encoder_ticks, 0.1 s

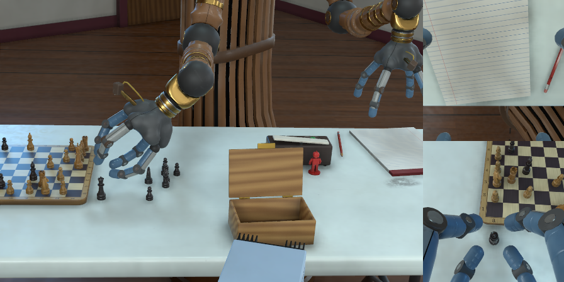R joints 81 21 -31 82 -33 -92 -147, 270 -899 101, -47 -53 -71, -19 85 -50, 46, tips 0 -33 179, 33 0 179, 0 33 179, -33 0 179. L joints -33 23 -2 92 1 -115 125, 578 -104 129, 0 0 -100, 0 -100 0, 195, tips 0 110 179, 110 0 179, 0 -110 179, -110 0 179. Torso joints 436. Camera 1402 -1882 811, -59 70 -40, 75 65 4
2964,2292,1691,2981,1669,998,374,46,0,-33,179,33,0,179,0,33,179,-33,0,179,1667,2307,2030,3097,2056,741,3473,195,0,110,179,110,0,179,0,-110,179,-110,0,179,436

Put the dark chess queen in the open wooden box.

2969,2293,1694,2953,1669,1025,383,46,0,-33,179,33,0,179,0,33,179,-33,0,179,1667,2306,2030,3097,2056,741,3473,195,0,110,179,110,0,179,0,-110,179,-110,0,179,436
